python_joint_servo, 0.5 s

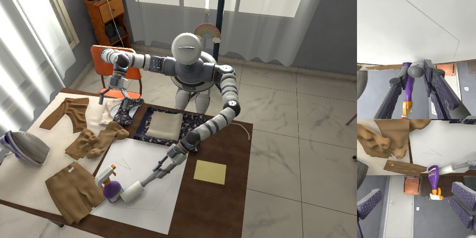R joints 169 60 83 111 -100 -77 52, 538 -270 222, 82 0 -58, 0 100 0, 120. L joints 130 20 87 59 -83 -30 -2, 733 16 53, 67 -56 -48, 64 77 1, 29. Torso joints 242. Camera 1167 271 1064, -59 -19 -78, -27 96 -3
right.servo_j([2.957, 1.052, 1.450, 1.936, -1.751, -1.349, 0.908])
right.gripper.move(0.120)
left.servo_j([2.277, 0.348, 1.512, 1.032, -1.456, -0.532, -0.034])
left.gripper.move(0.029)
torso.move(0.242)

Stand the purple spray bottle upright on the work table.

left.servo_j([2.298, 0.344, 1.481, 1.116, -1.569, -0.517, 0.131])
left.gripper.move(0.000)
